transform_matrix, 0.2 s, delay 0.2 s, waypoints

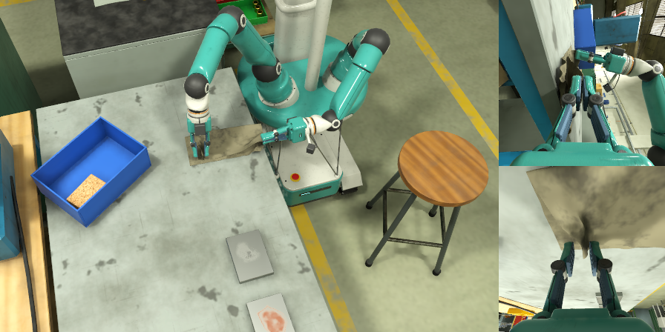R 410 -535 892, 30 -9 -95, 15 99 -5, 22. L 425 -323 896, 3 -100 0, -14 0 99, 2. Camera 1357 -680 2222, -53 17 -83, 30 96 1
right matrix: -0.941 0.150 0.302 0.410 0.128 0.988 -0.090 -0.535 -0.312 -0.046 -0.949 0.892; gripper: 0.022
left matrix: 0.990 -0.138 0.031 0.425 0.031 0.001 -1.000 -0.323 0.137 0.990 0.005 0.896; gripper: 0.002

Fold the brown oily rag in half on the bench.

right matrix: -0.940 0.149 0.306 0.410 0.127 0.988 -0.091 -0.533 -0.316 -0.047 -0.948 0.891; gripper: 0.007
left matrix: 0.990 -0.136 0.030 0.425 0.031 0.000 -1.000 -0.323 0.136 0.991 0.005 0.897; gripper: 0.000
